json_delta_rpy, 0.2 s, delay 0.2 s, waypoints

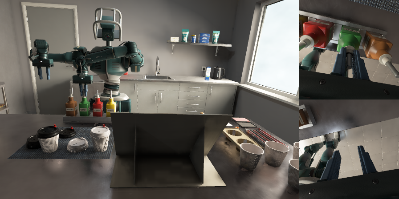R 278 -379 262, 0 0 -100, 1 -100 0, 36. L 367 -106 179, 1 0 -100, 1 -100 0, 14. Base. Camera 1460 233 467, -96 7 -27, 6 100 5

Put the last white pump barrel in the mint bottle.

{"right": {"position": {"x": 0.8, "y": -0.4, "z": 0.0}, "rotation": {"roll": 0.4, "pitch": -0.4, "yaw": -0.2}}, "left": {"position": {"x": 0.0, "y": -0.3, "z": -3.7}, "rotation": {"roll": 0.0, "pitch": 0.2, "yaw": 0.0}, "grip": 0.00}, "base": {"forward": 0.0, "left": -0.2, "turn_left": 0.0}}
